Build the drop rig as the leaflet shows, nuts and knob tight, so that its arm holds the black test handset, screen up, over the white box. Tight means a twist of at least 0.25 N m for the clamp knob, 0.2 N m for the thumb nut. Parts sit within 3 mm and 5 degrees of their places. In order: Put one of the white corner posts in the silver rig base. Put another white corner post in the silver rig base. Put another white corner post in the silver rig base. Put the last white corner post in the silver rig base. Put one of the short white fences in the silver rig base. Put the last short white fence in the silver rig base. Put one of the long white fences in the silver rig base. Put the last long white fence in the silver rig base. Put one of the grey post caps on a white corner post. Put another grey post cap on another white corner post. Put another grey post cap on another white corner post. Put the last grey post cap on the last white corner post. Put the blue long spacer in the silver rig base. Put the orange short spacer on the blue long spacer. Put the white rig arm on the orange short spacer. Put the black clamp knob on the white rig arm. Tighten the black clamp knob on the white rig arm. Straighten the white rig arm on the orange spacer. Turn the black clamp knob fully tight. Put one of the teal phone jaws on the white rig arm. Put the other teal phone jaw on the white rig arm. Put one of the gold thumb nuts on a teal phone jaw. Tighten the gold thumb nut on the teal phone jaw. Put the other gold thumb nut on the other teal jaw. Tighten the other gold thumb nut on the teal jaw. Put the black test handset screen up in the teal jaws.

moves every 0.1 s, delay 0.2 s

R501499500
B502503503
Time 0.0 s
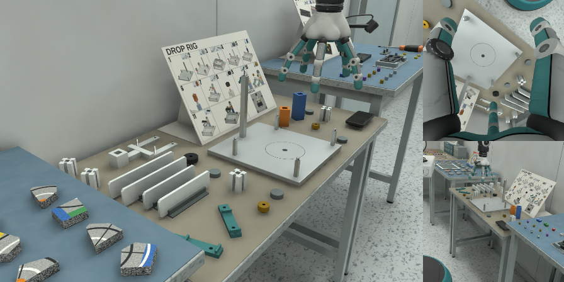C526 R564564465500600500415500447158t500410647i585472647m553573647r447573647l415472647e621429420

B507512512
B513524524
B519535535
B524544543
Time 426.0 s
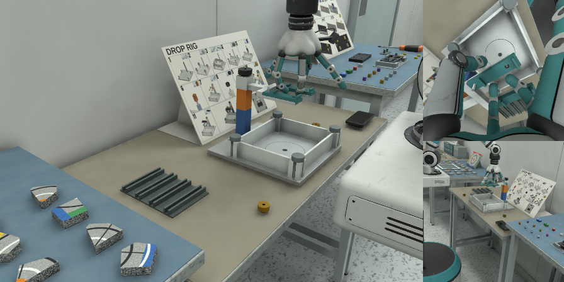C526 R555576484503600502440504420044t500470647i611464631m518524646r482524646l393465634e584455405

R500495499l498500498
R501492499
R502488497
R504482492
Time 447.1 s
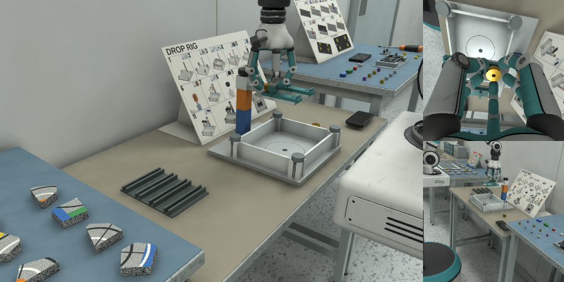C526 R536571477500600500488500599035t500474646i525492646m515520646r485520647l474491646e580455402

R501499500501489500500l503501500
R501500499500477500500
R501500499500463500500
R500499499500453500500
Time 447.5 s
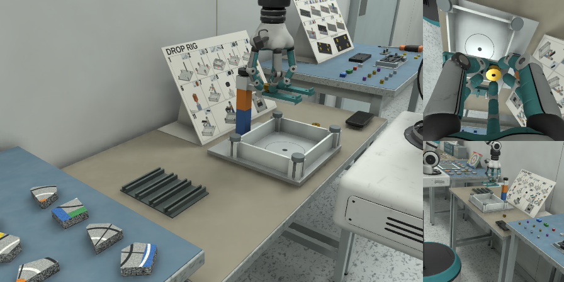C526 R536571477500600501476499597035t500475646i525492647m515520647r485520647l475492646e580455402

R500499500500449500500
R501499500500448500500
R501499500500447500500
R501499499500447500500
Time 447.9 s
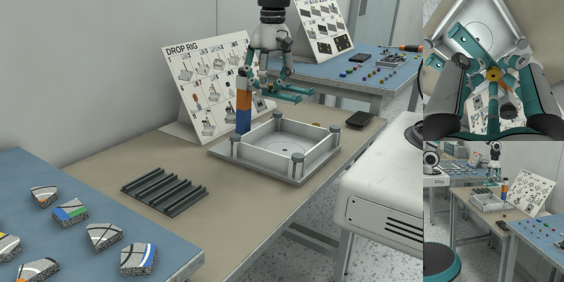C526 R536571477500600500419500559035t500475646i525492647m515520647r485520647l475492646e580455402

R500499499500448500500
R500498499500448500500
R501498499500447500500
R501499500500447500500
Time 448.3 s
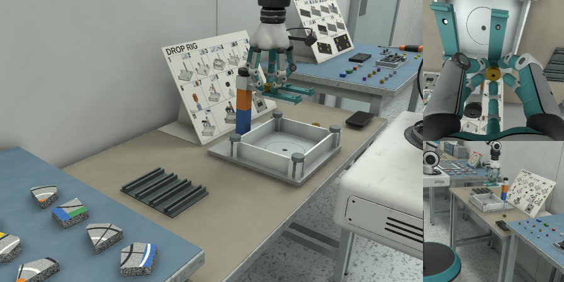C526 R535571477500600500401500484035t500475646i525492647m515520647r485520647l475492646e580455402

R501499500500448500500
R501499500501448500500
R501499500501448500500
R501500499500448500500
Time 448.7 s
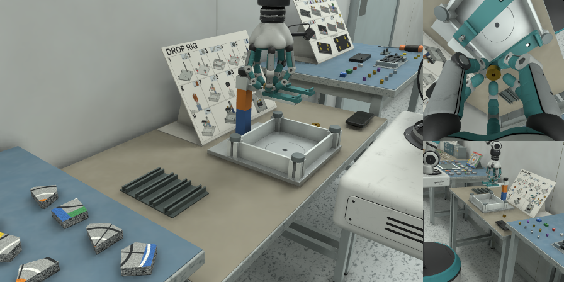C526 R535571477500600500442500419035t500475646i525492647m515520647r485520647l475492646e580455402

R501500499500451500500
R501499500500461500500
R501499501500473500500
R501499500500487500500
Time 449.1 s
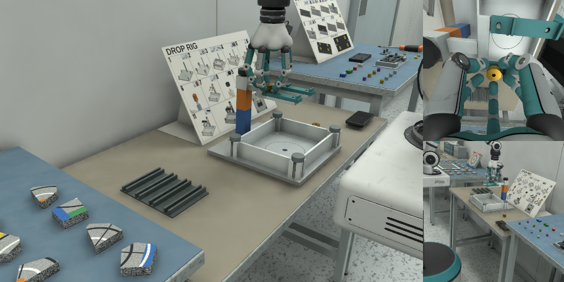C526 R535571477500600500512500401035t500475646i525492647m515520647r485520647l475492646e580455402

hold
hold
Ri499501500m499499500r501499500
Rt500504500i496502500m497496500r503496500l503501500
Ri495502500l504501500
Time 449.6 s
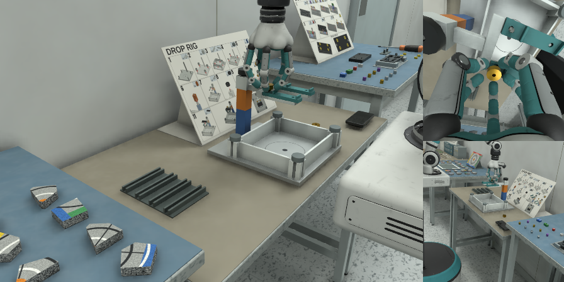C526 R535571477500600500529500404035t500475646i525492647m515520647r485520647l475492646e580455402

Rt500504500i495502500m497496500r503496500
Rt500505500i495502500m497496500r503496500l504501500
Ri495502500m497496500r503496500l504501500
Rt500504500i494502499m500499499r501499499l504502500
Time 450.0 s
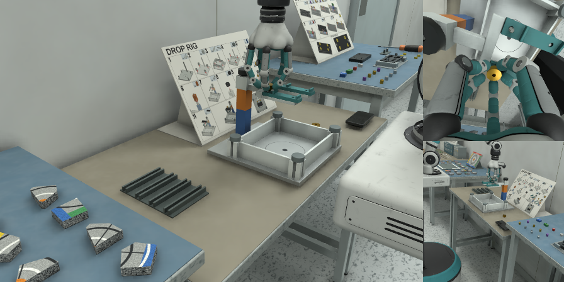C526 R535571477500600500529500404026t500479646i520494647m512517647r488517647l479493646e580455402

Rt500499500i499500499m500500499r500500499l504502500
R501500500l504502500
Rt500502499i496501498m498498499r502498499l501500499
Rt500506498i491503497m496494497r505493497l505501497
R502500500500509500500t500508497i488504495m494491495r507491495l508502495
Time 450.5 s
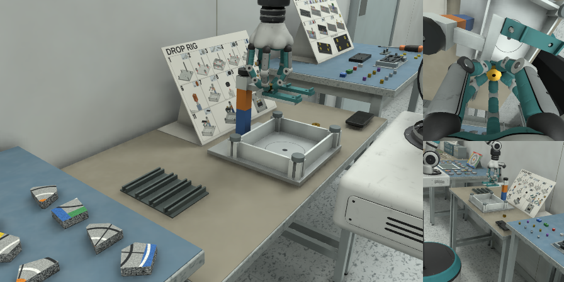C526 R535571477500600500529500404024t500480647i519494647m512516647r488516647l483495647e580455402

R502499500500521500500
R501499499500534500500
R501499499500545500500m495493496
R502499500500551500500t500507496i489505494m494492495r507491494l509502495
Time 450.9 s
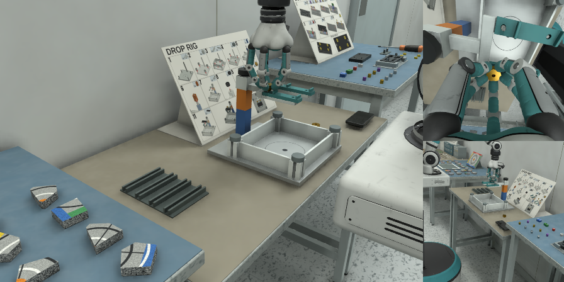C526 R536571477500600500508500400021t500482647i517494647m511515646r489515647l483495646e580455402

R501499500500552500500t500508496i488505493r507490493l511503494
R501499500500552500500t500509496i487506493m493490494r508488493l512503494
R501499499500552500500t500508496m492490494
R501499499500552501500i487506492
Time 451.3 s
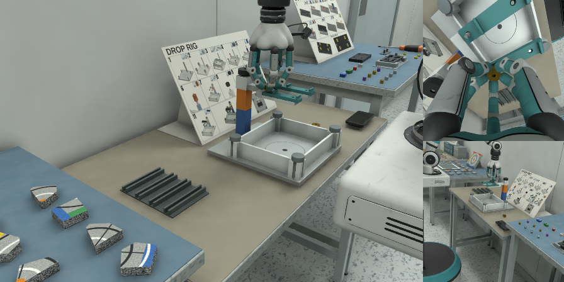C526 R536571477500600500437500422021t500483646i517494647m511515646r489515646l483495646e580455402

R501499499501552500500
R501499499500553500500
R501499499500552500500
R501499499500552500500
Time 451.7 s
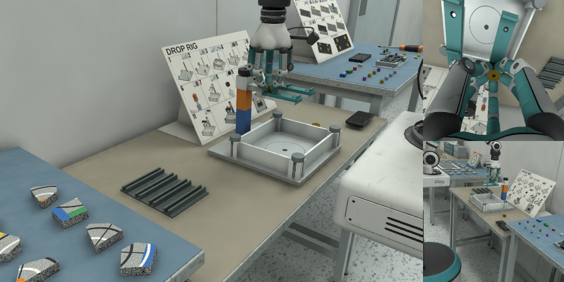C526 R536571477500600501401500489020t500483646i516494647m510515646r488515647l483495646e580455402

R500499499500552500500
R500499499500552501500
R501499499500552501500
R501499500500552500500
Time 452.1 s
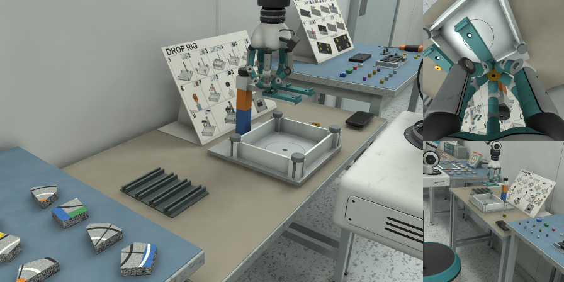C526 R536571477500600500422500562020t500483646i516494647m510515646r488515647l483495646e580455402

R501499500500552500500
R501499500500553501500
R501499500500553501500
R501499500500552500500
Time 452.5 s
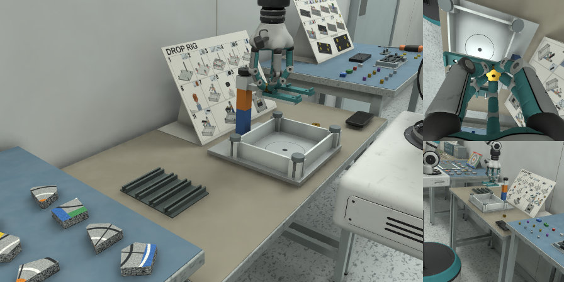C526 R536571477500600500489500599020t500483646i516494647m510515646r488515647l483495646e580455402

R501499500500552500500i488507493l512502494
R501499500500552500500
R501499500500552500500
R501499499500552500500
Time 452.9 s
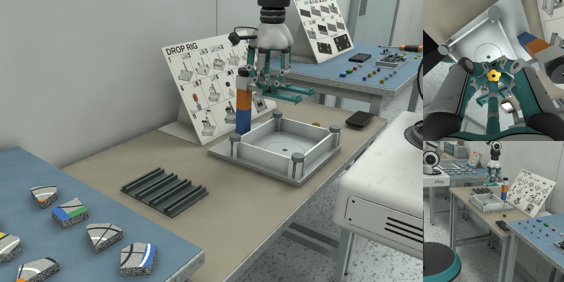C526 R535571477500600500562500578020t500483646i516494647m510515646r488515647l483495646e580455402

R502499499500552500500
R502499499500552500500
R502499499500552500500
R502498499501552500500
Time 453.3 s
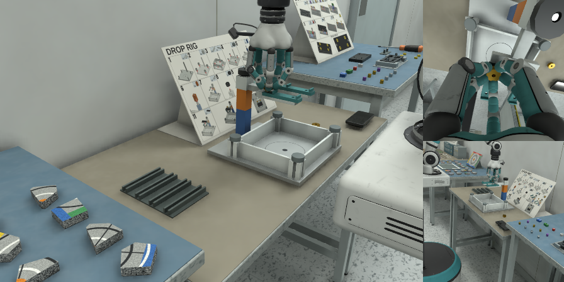C526 R535571477500600500599500512020t500482646i517494647m510515646r489515647l483495646e580455402

R501498499501547500500
R501499499500537501500
R501499499500523501500
R501498499500510500500t499507497i489507494m493492495r508491494l509502496
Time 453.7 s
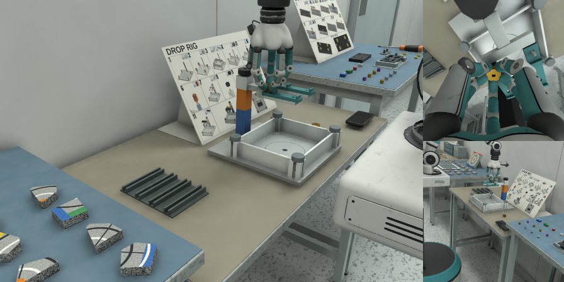C526 R536571477500600501582500443020t500482646i517494647m510515646r488515647l483495646e580455402

Rt499506497i490506494m494493495l508501496
Rt499507496i489507493l509502495
Rt499506497i490507494l508501496
Rt500503498i495503497m497496498r504496497l504501498
Rt500500501i500500501m500500501r500499500l500500501
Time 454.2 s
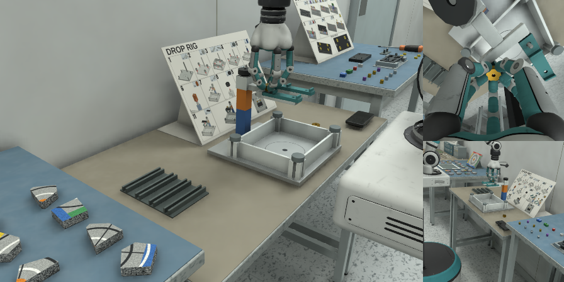C526 R536571477500600500573500432021t500482647i517494647m510515646r488515647l483494646e580455402

Rt500499500i501500500m500501500r500501500l499500500
Rm500501500r500501500
Rt500499499i501500499m500501499r500501499l499500499
Rm501501499r499501499
Rt500495500i505499500m503504500r497504500l496498500
Rt500495500i506499499m504504500r497504500l495498500
Rl495498500
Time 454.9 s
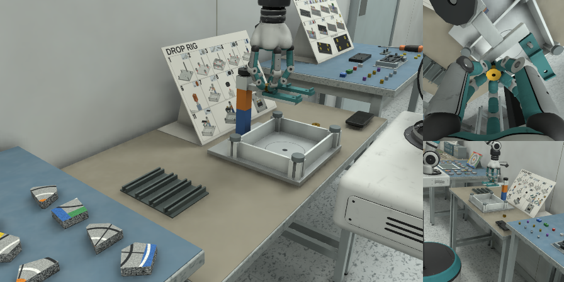C526 R536571477500600500573500432025t500480647i519493647m511517647r488516647l481494646e580455402

Ri502499500
Rr500501500
hold
hold
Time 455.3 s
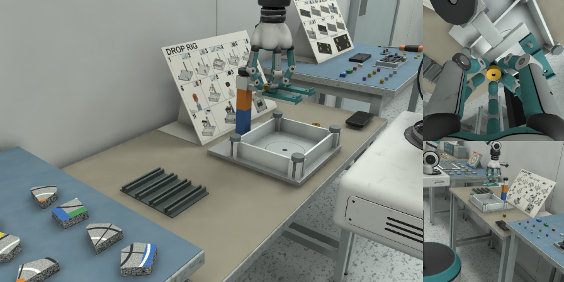C526 R536571477500600500573500432035t500475647i524492647m515520647r485520647l476492646e580455402

hold
R501500500500494500500
R501499499500483500500
R501499499500470500500
R501499500500458500500
R501500501500451500500
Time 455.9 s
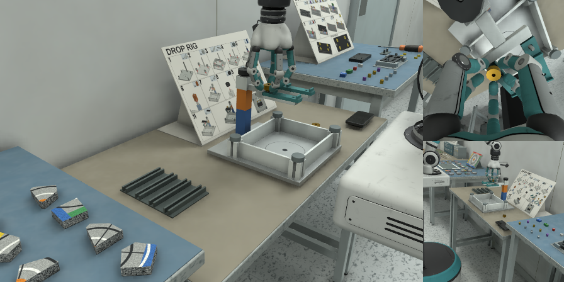C526 R536571477500600500581500441035t500475647i524492647m515521647r485521647l476492646e580455402

R501499501500448500500
R501499500500448500500
R501500499500448500500
R501500499500448500500
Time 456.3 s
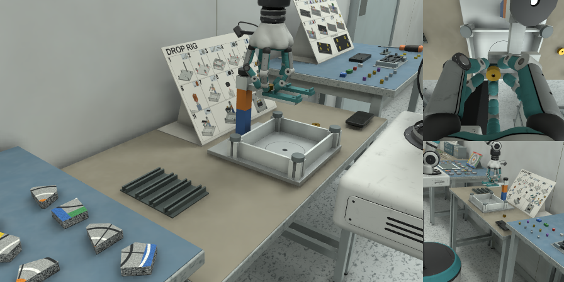C526 R536571477500600500600500506035t500475647i524492647m515521647r485521647l476492646e580455402

R501499500500448500500
R501499500500448500500
R501499499500448500500
R501499499500448500500
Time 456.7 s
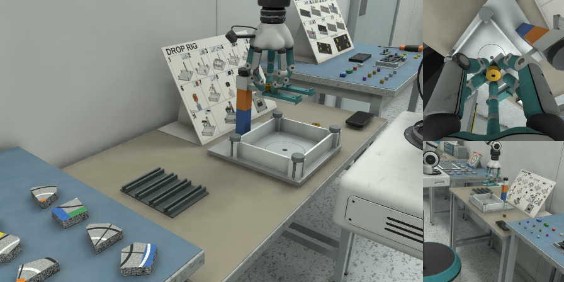C526 R536571477500600500559500581035t500475647i524492647m515521647r485521647l476492646e580455402

R501499500500448500500
R501499500500448500500
R501499499500448500500
R501499499500448500500
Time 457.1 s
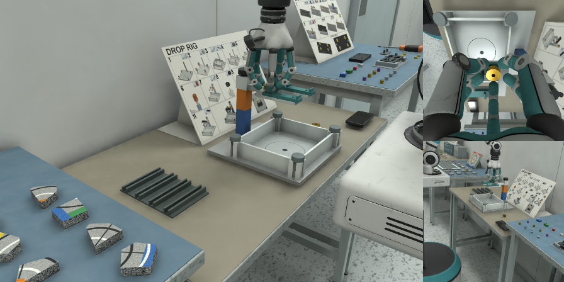C526 R536571477500600500494500600035t500475647i524492647m515521647r485521647l476492646e580455402

R501500499500448500500
R501500500500448500500
R501500500500448500500
R501499500500448500500
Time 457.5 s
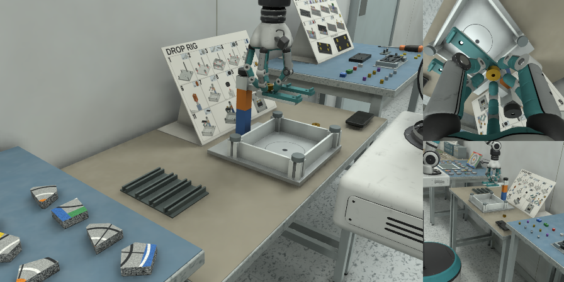C526 R536571476500600500419500559035t500475647i524492647m515521647r485521647l476492646e580455402

R501499499500448500500
R501499499501448500500
R501499500501448500500
R501499500500448500500
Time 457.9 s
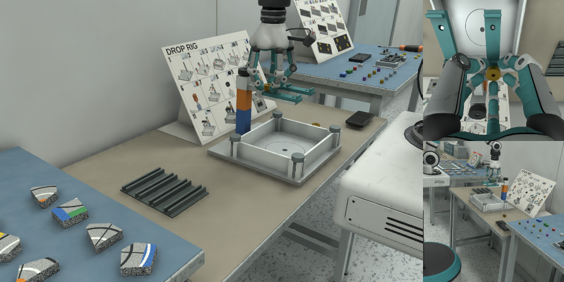C526 R536571477500600500400500494035t500475647i524492647m515521647r485521647l476492646e580455402

R501500500500448500500
R501500500500448500500
R501499499500448500500
R501499499501448500500
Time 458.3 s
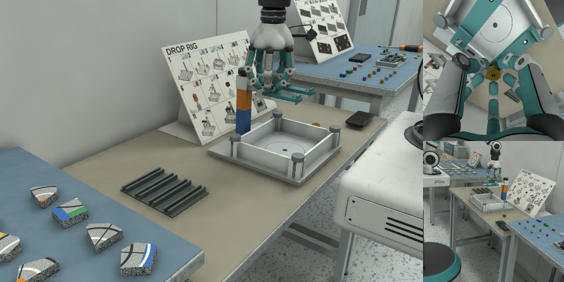C526 R536571477500600500433500426035t500475647i524492647m515521647r485521647l476492646e580455402

R501499499501451500500
R502499500500461500500
R502499500500472500500
R501499500500486500500
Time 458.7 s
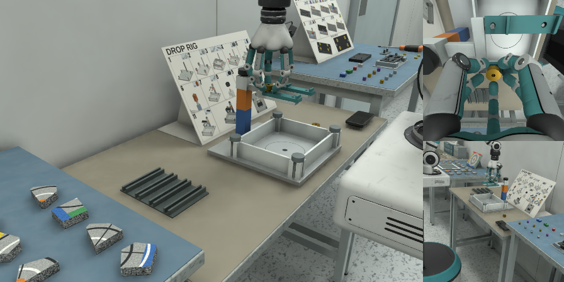C526 R536571477500600500504500400035t500475647i524492647m515521647r485521647l476492646e580455402

R500499499500496500500
hold
R501499500
hold
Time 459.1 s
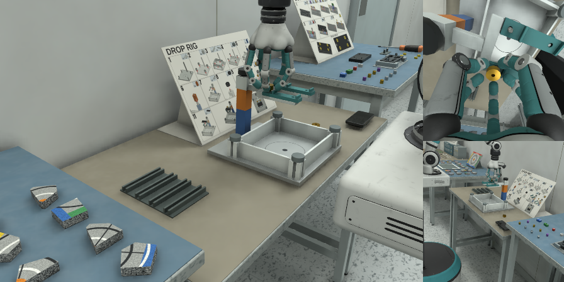C526 R536571477500600500529500404035t500475647i524492647m515521647r485521647l476492646e580455402

hold
hold
R502499500
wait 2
Rt500501500i499501500r500499500
Rt500504500i495502500m497497500r502497500l503501500
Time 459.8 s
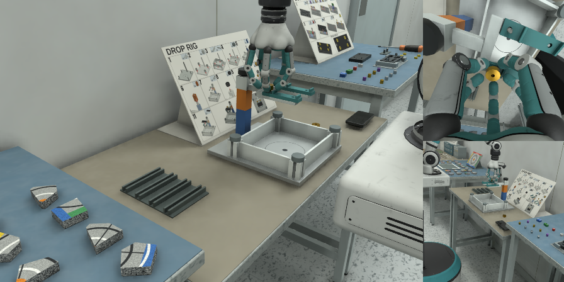C526 R536571477500600500529500404035t500475647i524492647m515521647r485521647l476492646e580455402

Rt500505500i494502500m497496500r503496500l504502500
Rt500505500i494502499m497496500r503496500
Rt500505500i494502499m497496500r503496500l504502500
Rt500505500i494502500m497496500r503496500l505501500
Rt500500499m500499500r503496500
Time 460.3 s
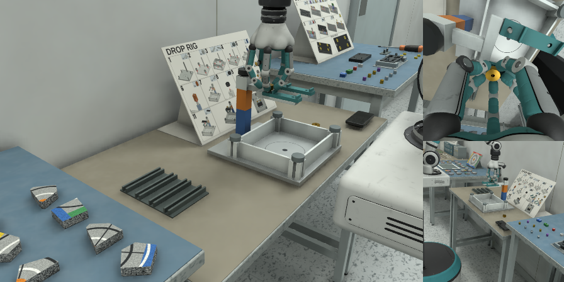C526 R536571477500600500529500404026t500480647i519494647m512517647r488517647l479494646e580455402

R500500500500508500500t500503499i498501499m498497499r502498499l502500499
R500501500500520500500t500506497i494502496m495493496r505494496l506502497
R501500500500533500500t500510496i489504493m492490493r507490493l510503494
R501500500500545501500t500510495i488505492m489489492r507488492l512504493
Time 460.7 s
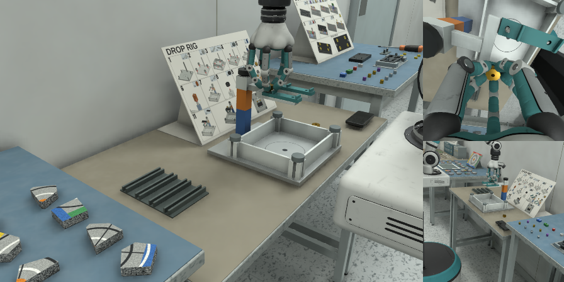C526 R536571477500600500515500401023t500481647i516494647m514516648r489516648l481494647e580455402

R500500500501551501500m489491493
R500499500500552500500m493493495l511503494
R500499500500552500500i489503494
R500499500500552500500r506487493
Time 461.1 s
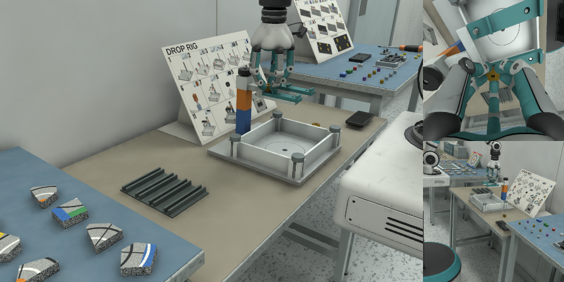C526 R536571477500600500447500415020t500483646i515495646m512513646r490516647l482495646e580455402

R500499500500552500500
R500499500500552500500
R500498501501552500500
R500499501501552501500
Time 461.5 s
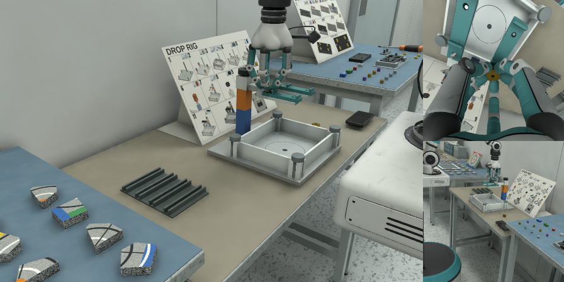C526 R536571476500600500405500468020t500483646i515495646m513513646r490516647l482495646e580455402

R501499501500552501500i489504494r505486493
R501499502500552501500
R500498502500552500500
R500499501500552500500
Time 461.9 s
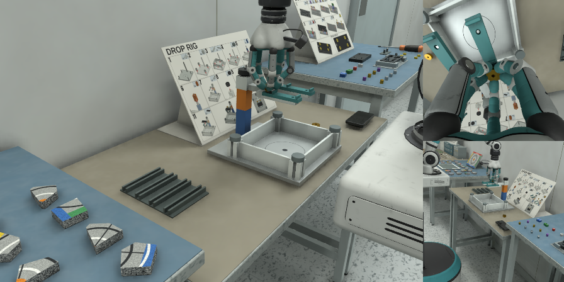C526 R536571476500600500410500544020t500483646i515495646m513513646r490516647l482495646e580455402

R501499502500553501500
R501499501501553501500t500508496i488504493r504486493
R501499501501552500500
R502499501500552500500
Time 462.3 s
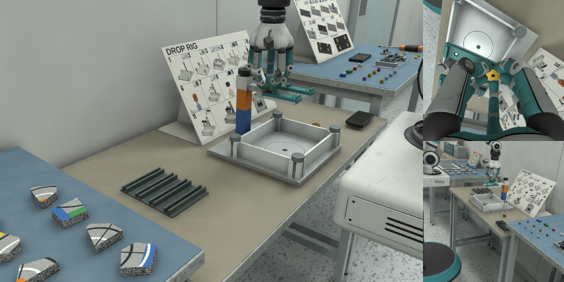C526 R536571477500600500468500595020t500482646i515495646m513512646r490516647l482494646e580455402

R502499500500552500500i489504493m493494496
R502499500500552500500
R503499500500552500500
R503499499500552501500
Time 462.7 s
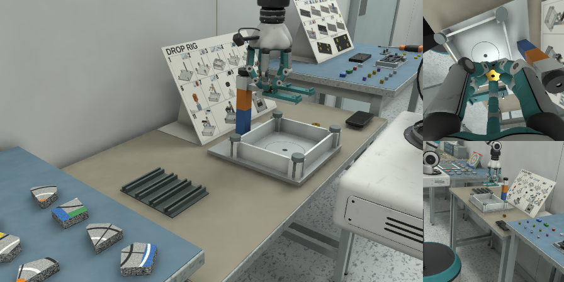C526 R535571477500600500544500590020t500482646i515495646m512512646r489515647l482494646e580455402

R502499499500552500500
R502499499500552500500
R502498499500552500500
R501498499500552500500m495494497l510505495
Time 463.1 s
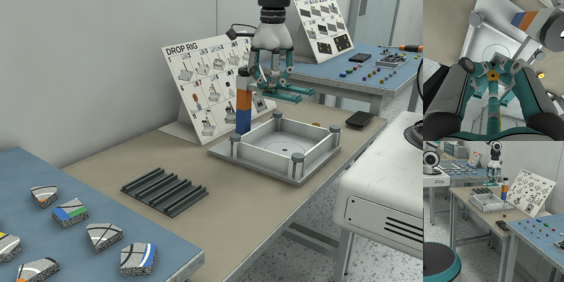C526 R535571477500600500595500533020t500482647i515495646m512512646r489515647l482494646e580455402

R501498499500552500500
R501498498500548500500
R501499498500538500500r504486492l511504494
R500499499500525500500
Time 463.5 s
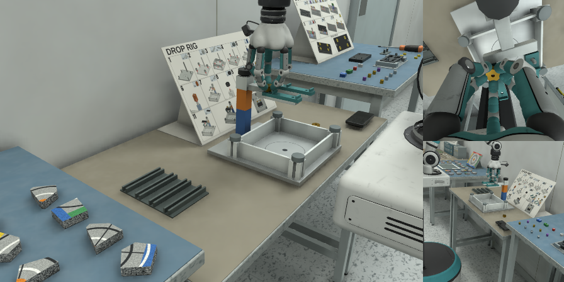C526 R536571477500600500590500457020t500482647i515495646m513512646r489515647l482494646e580455402

R500498499500512500500
hold
hold
Rt500507496i491503495m496495497r504489494l509504495
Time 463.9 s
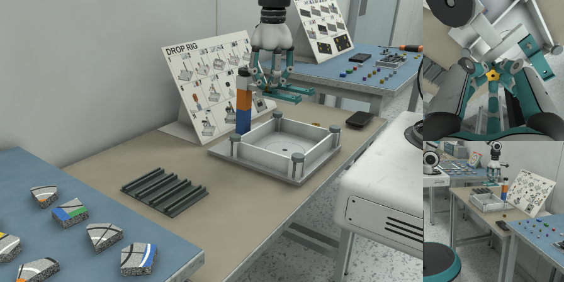C526 R536571477500600500572500431020t500482647i515495646m513512646r489515646l482494646e580455402

Rt500503499i497501498m498498499r501495498l503501498
Rt500499500i501500500m500501500r499500500l499500500
hold
Rt500499500m500501500r499500500l499500500
Rt500499500i500500499m500501500r499501500
Rt500497500i502499500m501502500r498502500l497499500
Rt500494499i506498499m503506499r497505499l495498500
Rt500495500i507497500m502507499r498504500
Rt500497500m501505500r499502500
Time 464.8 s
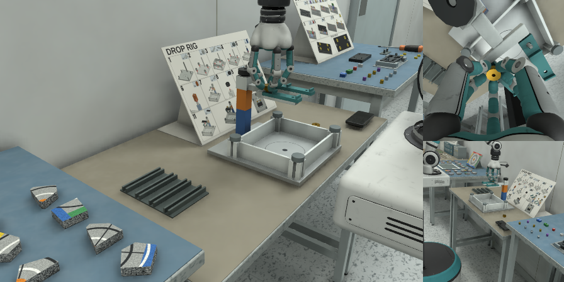C526 R536571477500600500573500431027t500479647i518494646m515515647r487518647l479494646e580455402

Ri503499501m499503500
Rm499501501
R501500499500499500500
R501500499500490500500
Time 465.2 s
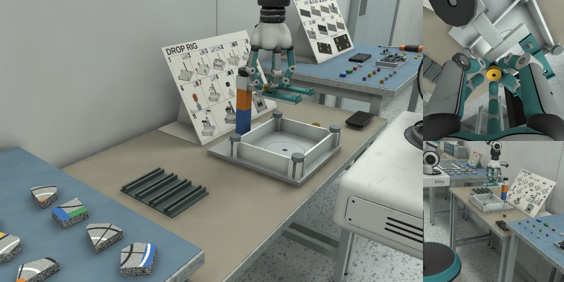C526 R535571477500600500573500431035t500475647i525492646m516521646r485521647l476492646e580455402

R501499500500478500500
R501499500500464500500
R501500499500454500500
R501500499500449500500
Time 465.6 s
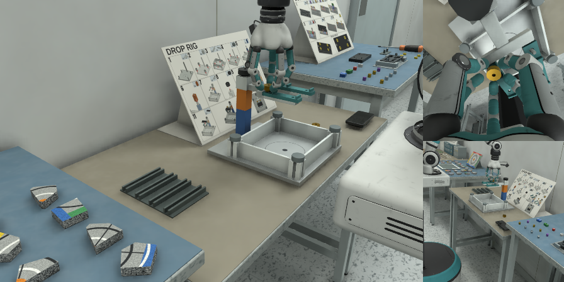C526 R535571477500600500587500450035t500475647i525492647m515521647r485521647l476492646e580455402

R501499500500448501500
R501499500500448501500
R502499500500448500500
R501499500500448500500
